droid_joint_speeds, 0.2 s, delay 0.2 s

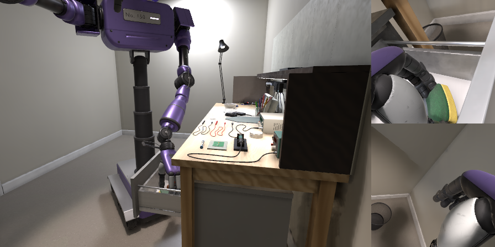R joints 87 44 -64 102 -119 91 -129, 831 -312 938, 0 0 -100, 100 0 0, 168, tips 26 -18 216, 37 182 218, 7 183 219, -22 184 213, -49 181 180. L joints 30 -9 -82 31 -17 -34 104, 647 -102 40, 2 -18 -98, -100 -5 -1, 75, tips 27 -29 218, 37 -131 220, 7 -130 219, -21 -125 213, -48 -128 191. Torso joints 630. Camera 1567 -517 674, -84 50 -23, 51 86 -1

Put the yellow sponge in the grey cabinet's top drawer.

[0.00, 0.00, 0.00, 0.00, 0.00, 0.00, 0.00, 0.00, 0.000, 0.000, 0.000, 0.000, 0.000, 0.000, 0.000, 0.000, 0.000, 0.000, 0.000, 0.000, 0.000, 0.000, 0.000, 0.00, 0.02, 0.00, 0.03, 0.01, -0.02, -0.01, 0.64, 0.000, 0.000, 0.000, 0.000, 0.000, 0.000, 0.000, 0.000, 0.000, 0.000, 0.000, 0.000, 0.000, 0.000, 0.000, 0.000]
